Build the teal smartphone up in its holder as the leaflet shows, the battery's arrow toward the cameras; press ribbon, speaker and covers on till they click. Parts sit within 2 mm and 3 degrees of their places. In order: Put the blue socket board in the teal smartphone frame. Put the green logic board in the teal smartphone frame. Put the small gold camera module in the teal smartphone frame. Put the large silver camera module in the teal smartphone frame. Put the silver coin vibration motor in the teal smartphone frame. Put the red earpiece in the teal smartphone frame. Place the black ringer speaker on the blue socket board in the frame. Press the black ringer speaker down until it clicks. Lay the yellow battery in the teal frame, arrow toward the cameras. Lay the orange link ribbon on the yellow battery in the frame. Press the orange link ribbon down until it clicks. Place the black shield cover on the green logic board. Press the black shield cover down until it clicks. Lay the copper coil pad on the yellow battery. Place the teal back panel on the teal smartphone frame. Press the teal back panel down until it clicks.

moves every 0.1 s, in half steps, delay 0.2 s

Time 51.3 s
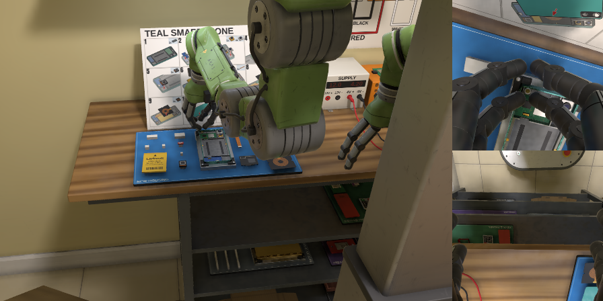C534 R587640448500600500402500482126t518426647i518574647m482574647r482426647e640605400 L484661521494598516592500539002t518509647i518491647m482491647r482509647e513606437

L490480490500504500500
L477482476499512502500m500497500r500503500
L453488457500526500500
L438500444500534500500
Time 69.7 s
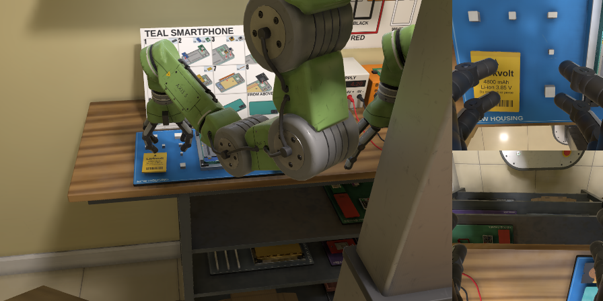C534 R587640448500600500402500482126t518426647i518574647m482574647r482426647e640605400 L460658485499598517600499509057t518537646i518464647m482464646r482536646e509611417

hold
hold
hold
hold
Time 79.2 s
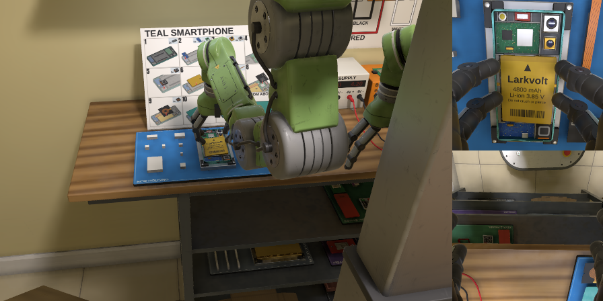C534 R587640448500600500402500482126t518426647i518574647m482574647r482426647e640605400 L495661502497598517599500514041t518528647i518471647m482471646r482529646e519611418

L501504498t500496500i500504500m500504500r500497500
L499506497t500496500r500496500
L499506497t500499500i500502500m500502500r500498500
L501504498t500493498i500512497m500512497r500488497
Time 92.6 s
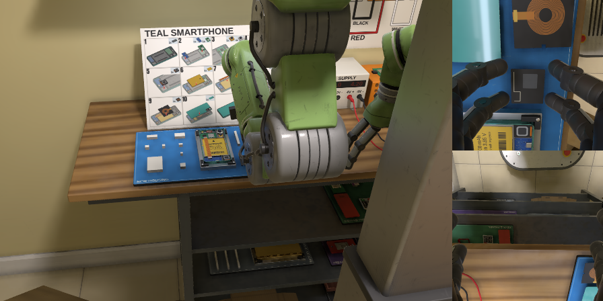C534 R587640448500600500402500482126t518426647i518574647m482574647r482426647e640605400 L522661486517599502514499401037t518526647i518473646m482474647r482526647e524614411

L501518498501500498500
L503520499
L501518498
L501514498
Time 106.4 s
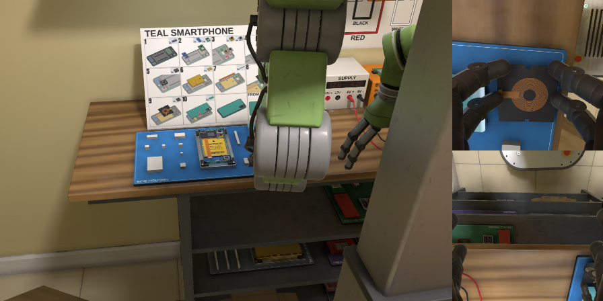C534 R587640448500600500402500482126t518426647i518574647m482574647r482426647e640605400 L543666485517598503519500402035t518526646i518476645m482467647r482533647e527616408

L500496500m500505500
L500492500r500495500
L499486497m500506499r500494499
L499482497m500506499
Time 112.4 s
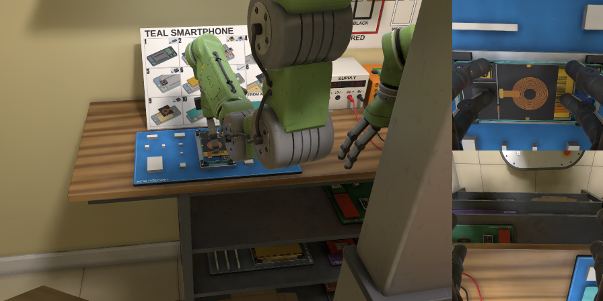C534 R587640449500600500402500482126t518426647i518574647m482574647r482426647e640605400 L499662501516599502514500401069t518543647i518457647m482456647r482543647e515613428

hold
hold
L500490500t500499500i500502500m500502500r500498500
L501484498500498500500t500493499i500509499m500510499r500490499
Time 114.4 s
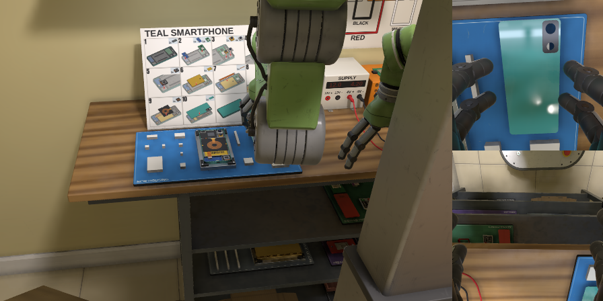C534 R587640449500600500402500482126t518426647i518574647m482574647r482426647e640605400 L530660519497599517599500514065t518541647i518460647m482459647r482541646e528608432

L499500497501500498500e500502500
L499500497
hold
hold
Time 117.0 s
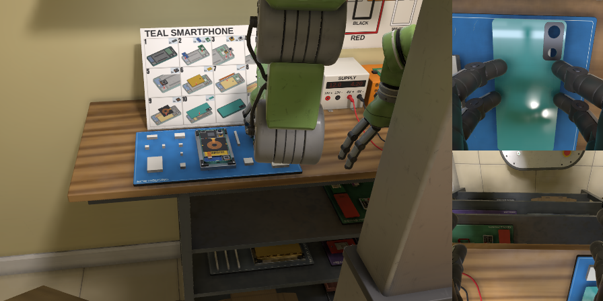C534 R587640449500600500402500482126t518426647i518574647m482574647r482426647e640605400 L530666519498599517599500514046t518531647i518469647m482465647r482535647e528610432

L499496497m500506499
L498490499m500507499r500493499
L500484500r500493499
L501482498m500508499r500492499
L499478497r500491499
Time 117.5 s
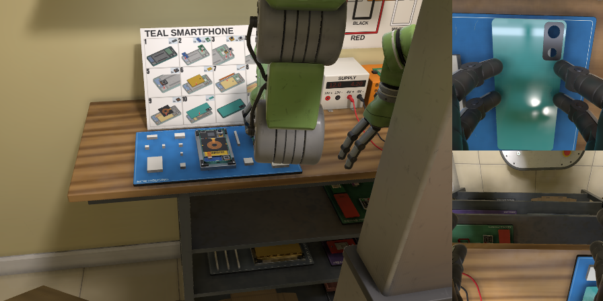C534 R587640449500600500402500482126t518426647i518574647m482574647r482426647e640605400 L530664519498598517599500514047t518532647i518469647m482465647r482535647e528609432

L499478497m500509498
L501478498m500510498r500490499
L500484500
Lm500511498r500489498
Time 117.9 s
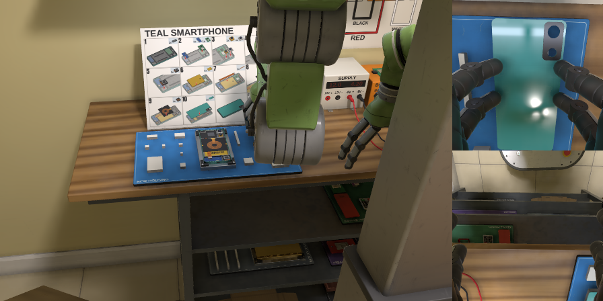C534 R587640448500600500402500482126t518426647i518574647m482574647r482426647e640605400 L530660519498598517599500514047t518532647i518469647m482465647r482535647e528608432

Lr500488498
L499498497m500512498
Lm500512497r500487497
L494496494m500513497r500486497
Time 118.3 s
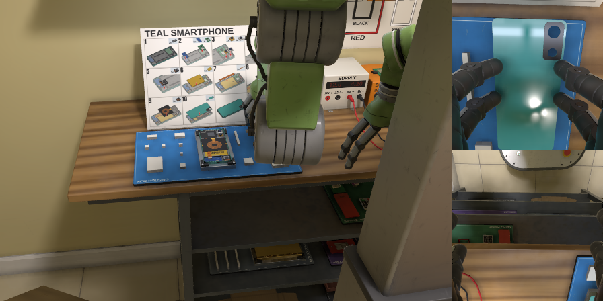C534 R587640449500600500402500482126t518426647i518574647m482574647r482426647e640605400 L530659519498599517599500514047t518532647i518469647m482465647r482535647e528608432

L481494489
L456492480m500514497r500485497
L432494470m500515497
L416496462498500499500r500484496
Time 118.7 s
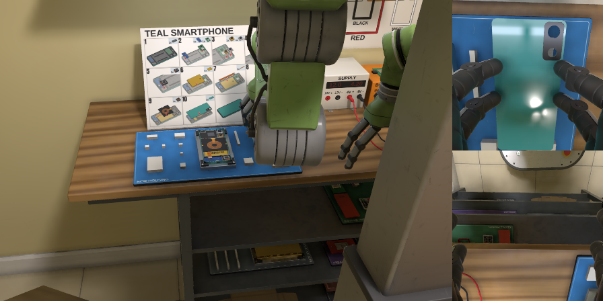C534 R587640449500600500402500482126t518426647i518574647m482574647r482426647e640605400 L525658517498598517599500514047t518532647i518469647m482465647r482535647e526608430

L411498459m500516497
L412500461r500483496e478512478
L413504462m500517496e479514481
L427508466497498501500m500518496r500482496
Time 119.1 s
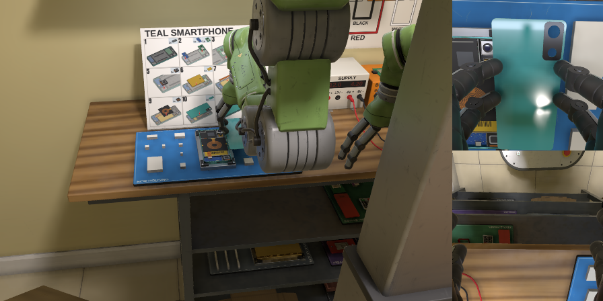C534 R587640448500600500402500482126t518426647i518574647m482574647r482426647e640605400 L506658509499599517599499514047t518532647i518469647m482465647r482535647e521610424

L451510477m500519496r500482495
L474510485r500481495
Lm500520495
L499500497r500480495
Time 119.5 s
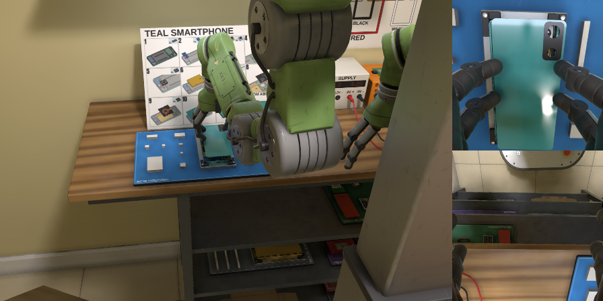C534 R587640448500600500402500482126t518426647i518574647m482574647r482426647e640605400 L495660504499599516599499515047t518532647i518469647m482465647r482535647e518611422

Lm500521495
hold
Lm500522494r500479494
Lm500523494r500478494
L500502500
L500506500m500524494r500477494
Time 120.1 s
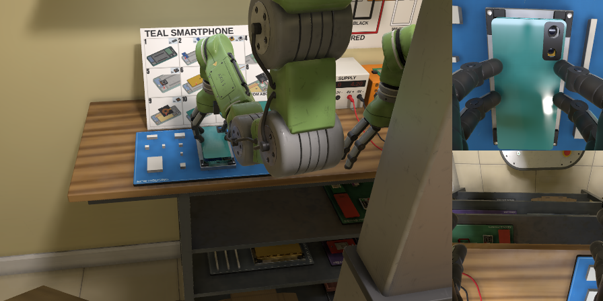C534 R587640449500600500402500482126t518426647i518574647m482574647r482426647e640605400 L494660504498599516599500515047t518532647i518469647m482465647r482535647e518611421

L501508498
L501506498m500525493r500476493
L501504498
Lm500526493r500475493
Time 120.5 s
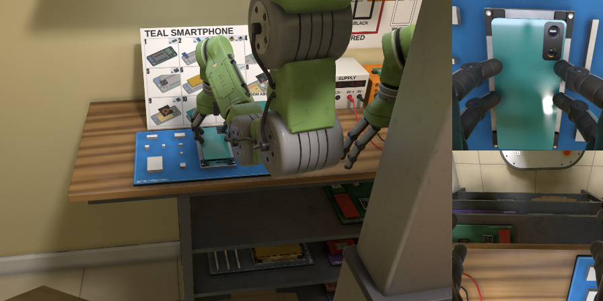C534 R587640449500600500402500482126t518426647i518574647m482574647r482426647e640605400 L495662504498599516599500515047t518532647i518469647m482465647r482535647e518612422

hold
Lm500527492r500474492
Lm500528492
Lr500473492
Lm500529491
Lt500506500i500494500m500523493r500478493
Lt500512500i500488500m500517495r500484495
Lt500513500i500487500m500514496r500488496
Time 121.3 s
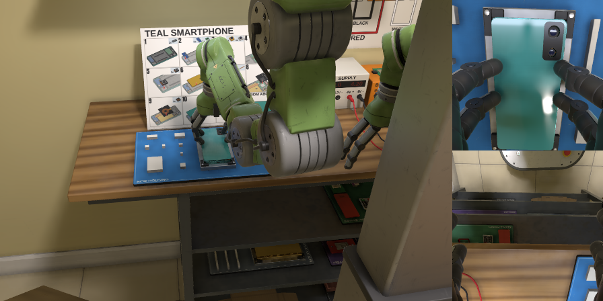C534 R587640448500600500402500482126t518426647i518574647m482574647r482426647e640605400 L495662504498599516599500515049t518533647i518468647m482465647r482535647e518612421

Lm500511497r500489497
Lm500509497r500491498
Lm500507498r500493498
Lm500505499r500494499
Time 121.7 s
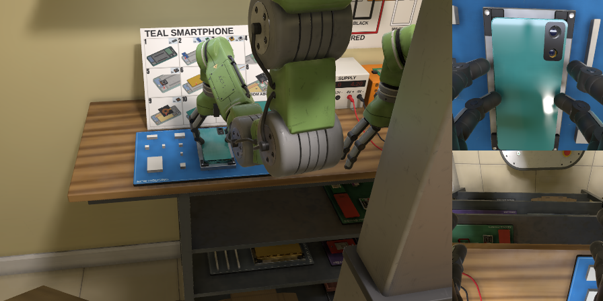C534 R587640449500600500402500482126t518426647i518574647m482574647r482426647e640605400 L495662504498599516599500515074t518545647i518455647m482465646r482536646e518612421

Lm500503499r500496499
Lm500501500r500498500
Lm500499500r500499500
Lm500498500r500502500
Lm500496501r500504501
Lm500492501r500508501
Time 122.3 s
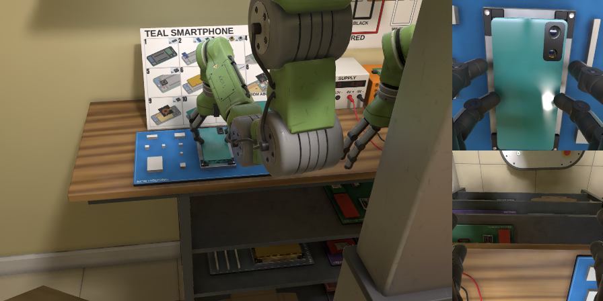C534 R587640449500600500402500482126t518426647i518574647m482574647r482426647e640605400 L495662504498599516599500515074t518546647i518455647m482464646r482536646e518612421

Lm500492501r500508501
hold
Lm500497500
L501496498
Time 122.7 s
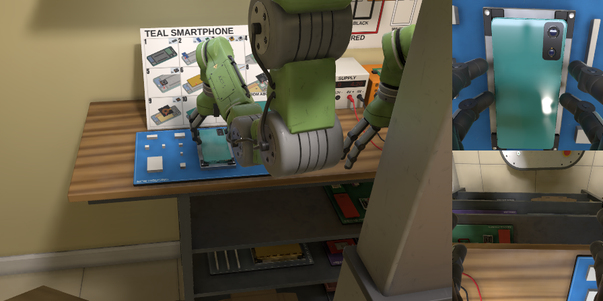C534 R587640448500600500402500482126t518426647i518574647m482574647r482426647e640605400 L495662504498599516599500515074t518546647i518455647m482456647r482544647e518612421

L501494498m500499500r500501500
L501494498
L499492497
hold
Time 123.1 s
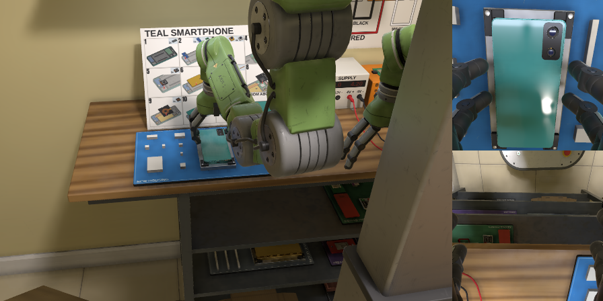C534 R587640448500600500402500482126t518426647i518574647m482574647r482426647e640605400 L495661504498599516599500515074t518546647i518455647m482455647r482545647e518612422

hold
L501498498
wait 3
L501498498502500501500t500495500i500505500m500505500r500495500
L501496498503500502500t500489500i500511500m500511500r500489500
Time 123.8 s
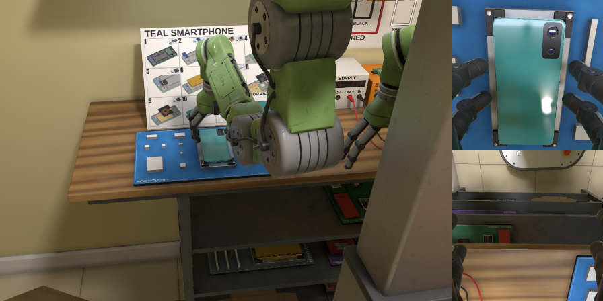C534 R587640448500600500402500482126t518426647i518574647m482574647r482426647e640605400 L494661504498599516599500515074t518546647i518455647m482455647r482545647e518611422

Lt500488500i500512500m500512500r500488500
L499500497t500488500i500512500m500512500r500488500
Lt500495499i500507499m500507499r500493499
L501502498t500483495i500525493m500525493r500475493
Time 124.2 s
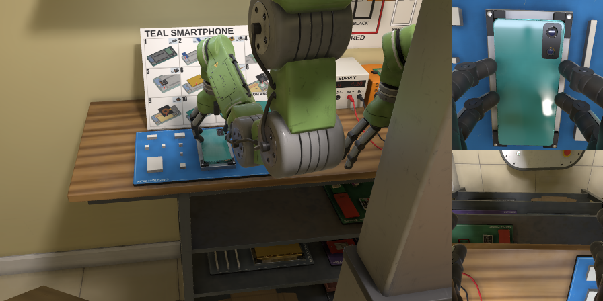C534 R587640448500600500402500482126t518426647i518574647m482574647r482426647e640605400 L494661504497599517599500515048t518532647i518468647m482468647r482532647e519612421

Lt500498500i500502500m500502500r500498500
L501502498t500488497i500516496m500516496r500484496
L501504498t500507502i500490503m500490503r500510503
L501506498
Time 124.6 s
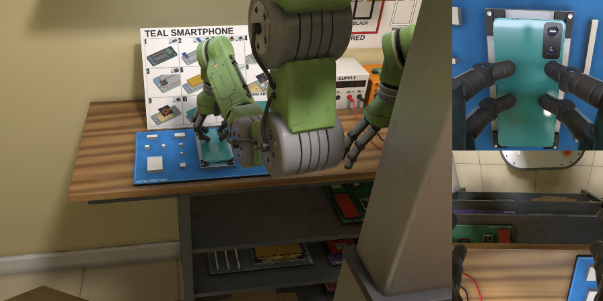C534 R587640449500600500402500482126t518426647i518574647m482574647r482426647e640605400 L494661504497599517599500515029t518524645i518479645m482479645r482521645e519612421

L501508498t500508502
L501508498
L499506497
Lm500497501
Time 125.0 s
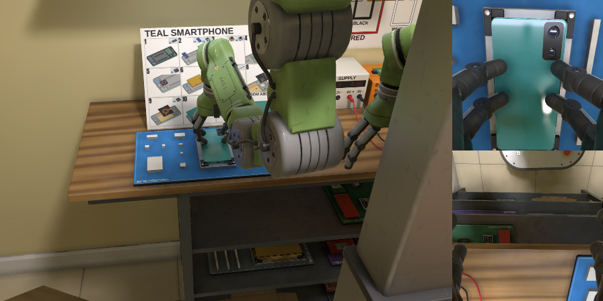C534 R587640448500600500402500482126t518426647i518574647m482574647r482426647e640605400 L495662504497598517599500515041t518529646i518472647m482473646r482527646e519612421

Lr500503501
Lr500503501
Lm500496501
Lr500504501
L501502498t500503500i500497500m500493501r500507501
L501490498t500508500i500491500m500486501r500514501
L500474500t500513500i500486500m500479500r500521500
L499452506t500516500i500483500m500482499r500518499
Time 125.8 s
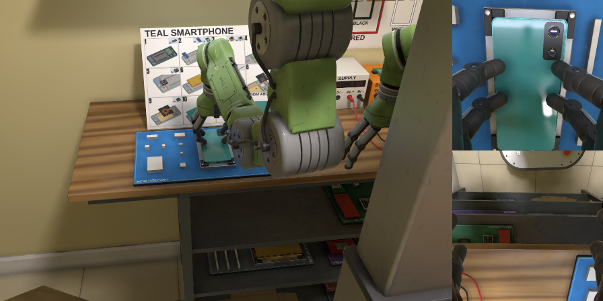C534 R587640448500600500402500482126t518426647i518574647m482574647r482426647e640605400 L495662504497599517599500515044t518531646i518470647m482469647r482531647e519612421

L498436512t500517500i500483500m500486499r500514499
L498428520
L497430521t500506500
L498444520m500499500r500501500
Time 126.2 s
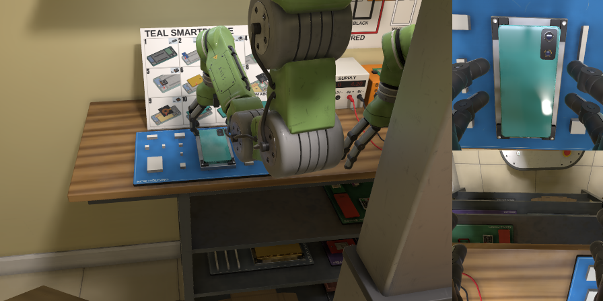C534 R587640448500600500402500482126t518426647i518574647m482574647r482426647e640605400 L494649507497598517599500515086t518551647i518450647m482448646r482552646e518607425

L499462513
L500480504
hold
hold
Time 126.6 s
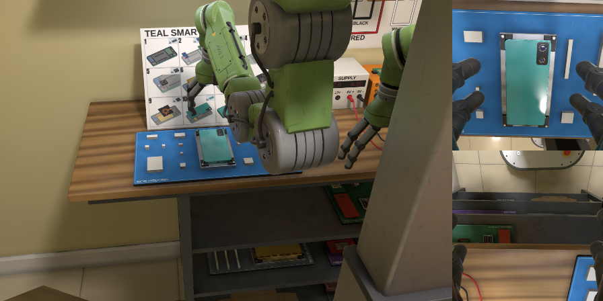C534 R587640449500600500402500482126t518426647i518574647m482574647r482426647e640605400 L494641510497599517599500515089t518553647i518448647m482447646r482553646e517602429

hold
hold
hold
hold
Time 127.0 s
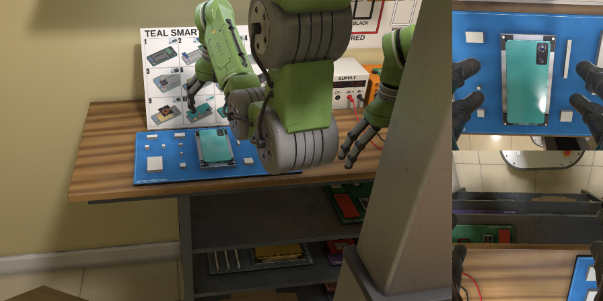C534 R587640448500600500402500482126t518426647i518574647m482574647r482426647e640605400 L494641510497599517599500515089t518553647i518448647m482447646r482553646e517602429

hold
hold
hold
hold
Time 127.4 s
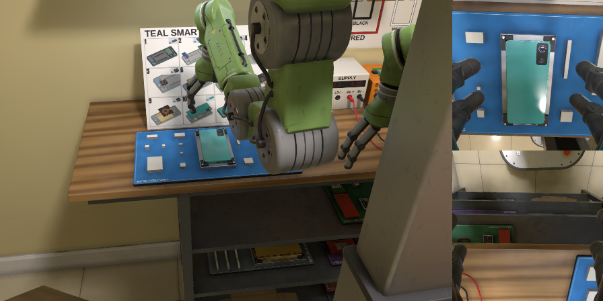C534 R587640449500600500402500482126t518426647i518574647m482574647r482426647e640605400 L494641510497599517599500515089t518553647i518448647m482447646r482553646e517602429

done
